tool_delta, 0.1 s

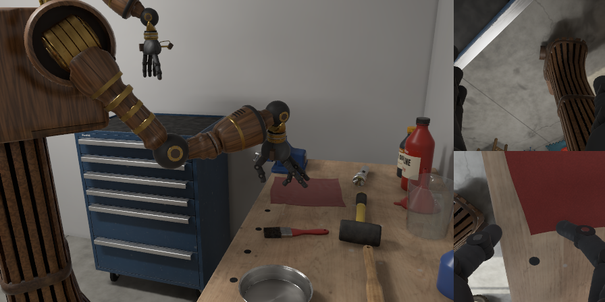R 142 463 1144, -1 99 15, 95 6 -32, 54, tips 0 -37 145, 23 103 129, 0 34 146, -23 103 129. L -318 157 1634, 0 100 0, 45 0 -89, 126, tips 0 76 145, 23 -74 147, 0 -74 147, -23 -74 147. Camera 534, -1 30 95, 100 3 0

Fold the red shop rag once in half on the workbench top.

R499499499500498502499t500500500i500500500m500500500r500500500 L500500500
